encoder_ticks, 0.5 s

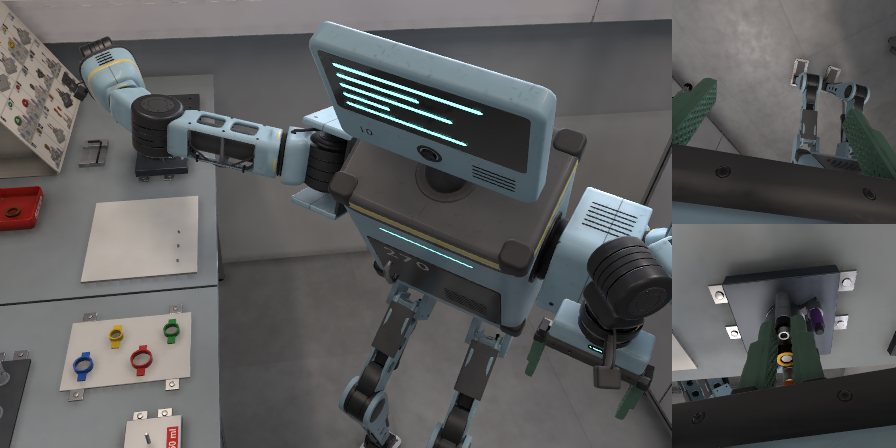R joints 135 60 80 58 70 95 102, 54 -804 86, -14 16 -98, -67 -74 -2, 13. L joints 31 128 30 129 -43 85 -133, 319 292 244, 0 0 -100, 0 -100 0, 110. Torso joints 367. Base. Camera 909 260 951, -65 -38 -66, -53 85 3
3585,2729,2963,2713,2845,3128,3214,13,2396,3506,2384,3518,1560,3018,539,110,367,0,0,2048

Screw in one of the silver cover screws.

3588,2726,2962,2716,2842,3124,3251,0,2395,3506,2384,3518,1560,3018,538,110,367,0,0,2048
